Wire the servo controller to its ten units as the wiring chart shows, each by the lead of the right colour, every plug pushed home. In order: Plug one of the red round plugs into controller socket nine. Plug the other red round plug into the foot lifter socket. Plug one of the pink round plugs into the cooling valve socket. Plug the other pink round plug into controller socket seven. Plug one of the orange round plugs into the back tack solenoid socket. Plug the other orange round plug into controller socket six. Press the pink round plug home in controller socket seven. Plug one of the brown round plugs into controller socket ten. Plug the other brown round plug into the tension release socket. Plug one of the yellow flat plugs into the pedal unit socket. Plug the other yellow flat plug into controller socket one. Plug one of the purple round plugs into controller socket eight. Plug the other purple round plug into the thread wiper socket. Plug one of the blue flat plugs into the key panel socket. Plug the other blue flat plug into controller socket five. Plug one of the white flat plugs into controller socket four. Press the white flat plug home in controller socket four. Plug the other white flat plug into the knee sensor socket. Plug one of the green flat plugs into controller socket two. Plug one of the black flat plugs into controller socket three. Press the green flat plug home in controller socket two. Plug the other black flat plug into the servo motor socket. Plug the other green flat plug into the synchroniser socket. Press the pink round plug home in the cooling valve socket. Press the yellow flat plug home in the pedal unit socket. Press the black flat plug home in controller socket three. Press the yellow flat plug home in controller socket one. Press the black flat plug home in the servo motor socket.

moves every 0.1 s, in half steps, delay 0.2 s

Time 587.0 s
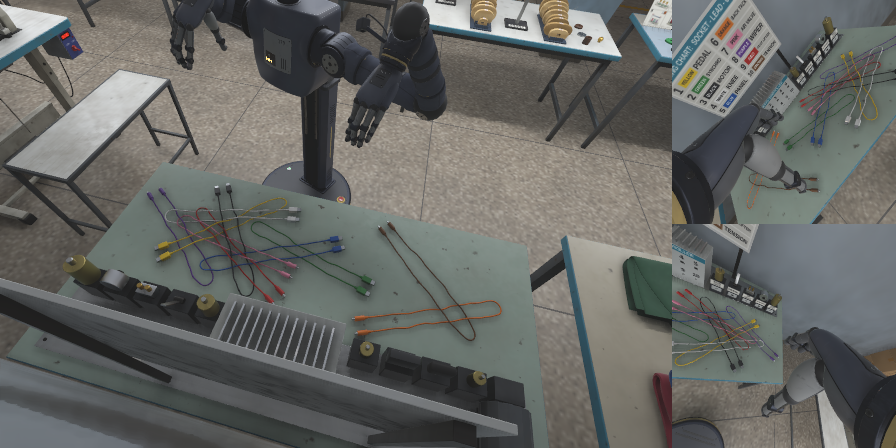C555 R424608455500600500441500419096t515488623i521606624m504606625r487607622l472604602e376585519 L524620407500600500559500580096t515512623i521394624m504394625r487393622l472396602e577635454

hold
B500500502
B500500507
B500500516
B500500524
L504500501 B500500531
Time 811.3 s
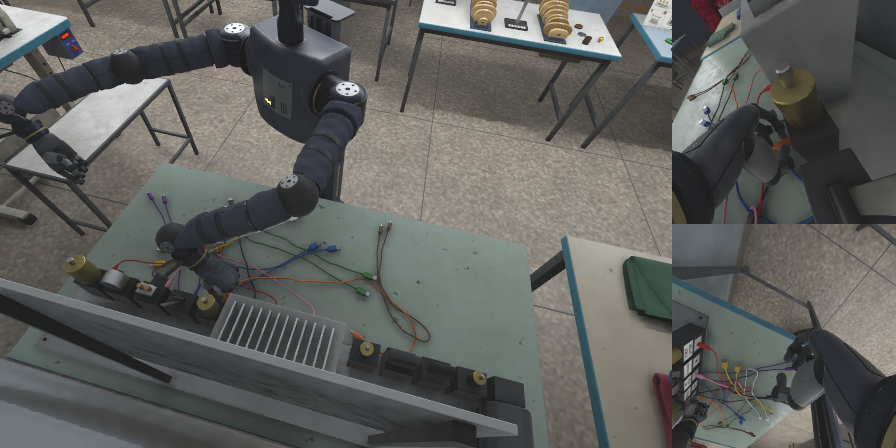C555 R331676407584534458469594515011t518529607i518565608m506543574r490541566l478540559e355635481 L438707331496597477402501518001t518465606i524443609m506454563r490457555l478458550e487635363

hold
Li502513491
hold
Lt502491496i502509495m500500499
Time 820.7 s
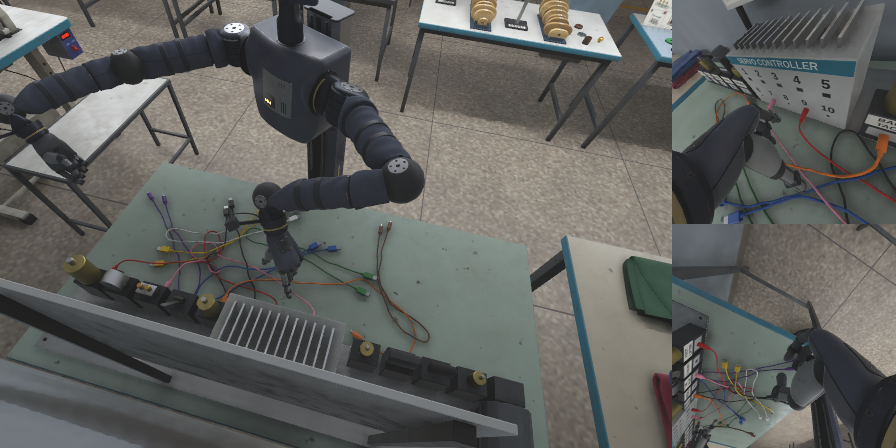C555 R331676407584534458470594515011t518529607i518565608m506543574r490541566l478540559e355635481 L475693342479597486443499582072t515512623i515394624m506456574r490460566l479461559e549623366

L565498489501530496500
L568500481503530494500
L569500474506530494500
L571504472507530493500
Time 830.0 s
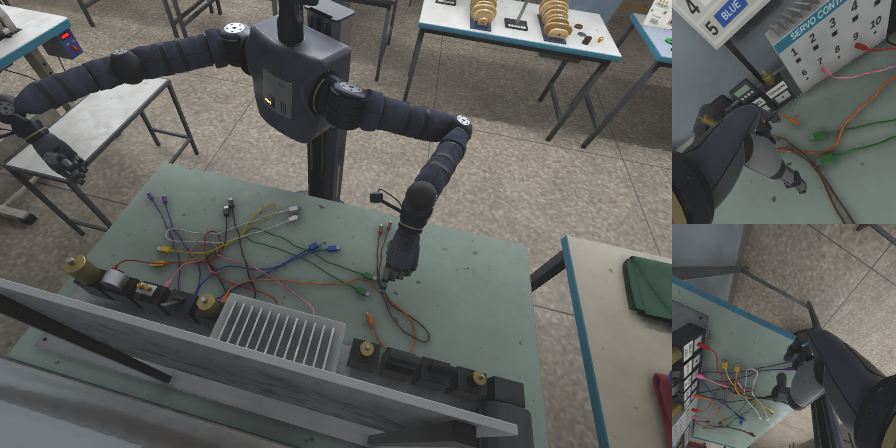C555 R331676407584534458470594515011t518529607i518565608m506543574r490541566l478540559e355635481 L545686348490599495525507597072t515512623i515394624m506456574r490460566l479461559e596646444

L507484518496500501500
L506490511
L503496506499500501500
hold
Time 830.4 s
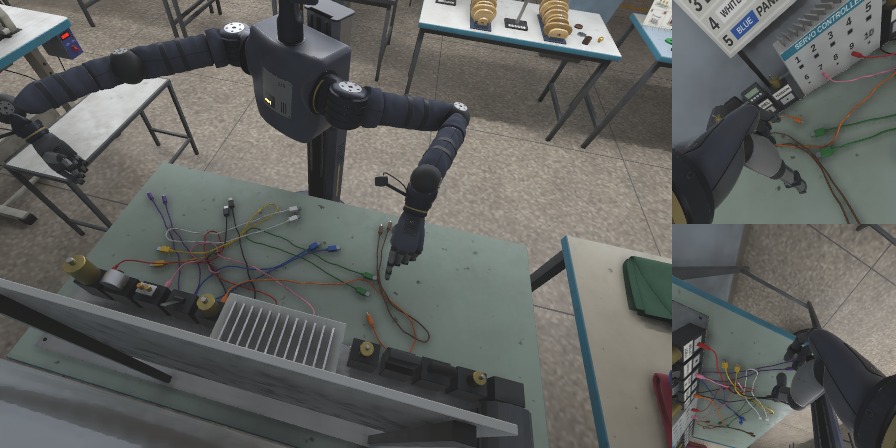C555 R331676407584534458470594515011t518529607i518565608m506543574r490541566l478540559e355635481 L547681353489599491524512596072t515512623i515394624m506456574r490460566l479461559e596645451

hold
hold
L499500499501500501500
L494500500501500504500
L486498503503498509500
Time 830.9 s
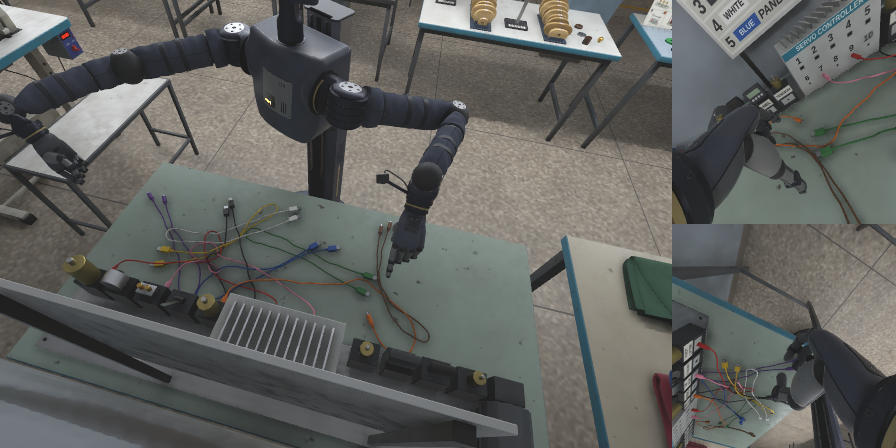C555 R331676407584534458470594515011t518529607i518565608m506543574r490541566l478540559e355635481 L547681353488599490524512596072t515512623i515394624m506456574r490460566l479461559e596645451

L479496504504498516500
L473492504506496523500e501496499
L467490507507494527500e501494499
L460488508510494530500e501496496
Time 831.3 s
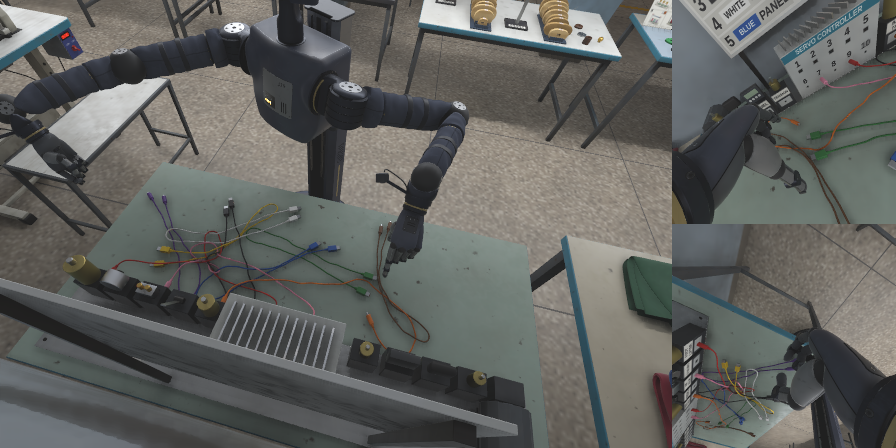C555 R331676407584534458470594515011t518529607i518565608m506543574r490541566l478540559e355635481 L543680353480598492522512597072t515512623i515394624m506456574r490460566l479461559e596645451

L456482507513494535500e501498496
L452478508514492543500e500498497
L450474510518490547500e500500497
L449468511521488550500e500500497
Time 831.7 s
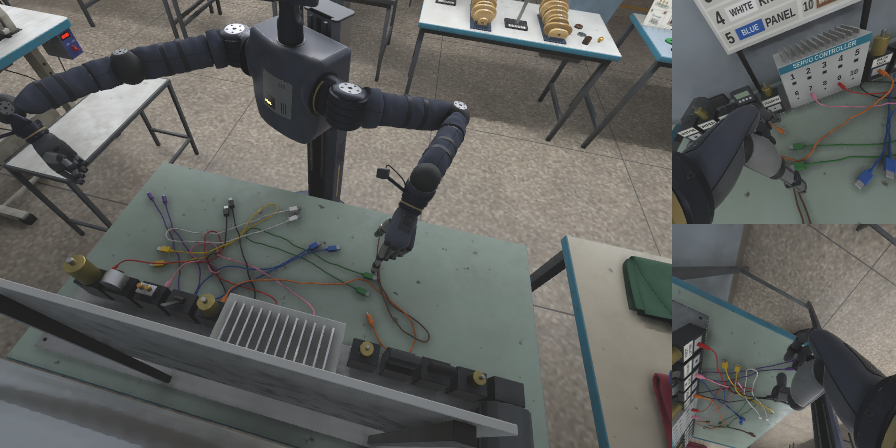C555 R331676407584534458470594515011t518529607i518565608m506543574r490541566l478540559e355635481 L534677355457590498515509598072t515512623i515394624m506456574r490460566l479461559e596644450

L448458507524486555500e501498496
L449454505528486560500e501498496
L453446504531484562500e501498496
L459442501535482564500e501498496
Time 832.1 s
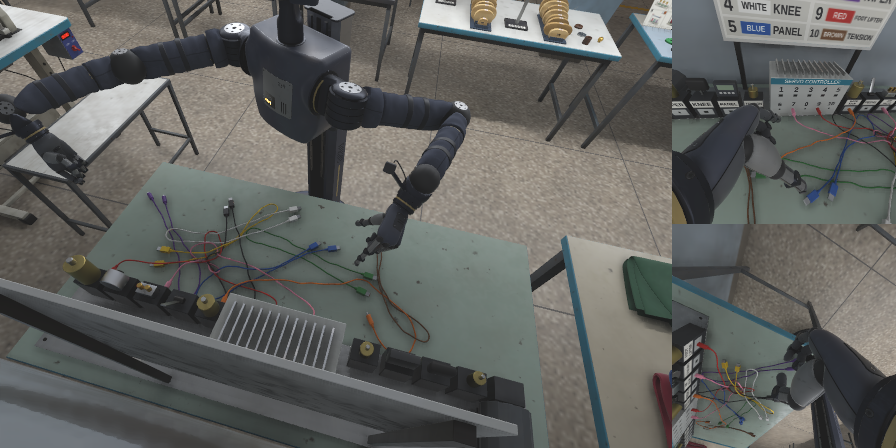C555 R331676407584534458470594515011t518529607i518565608m506543574r490541566l478540559e355635481 L521668357426567505504497600072t515512623i515394624m506456574r490460566l479461559e596644449

L465436498541482567500e500500494
L470432493545482571500e500500494
L479434487548480574500e500500492
L490436482550480574500e500500492
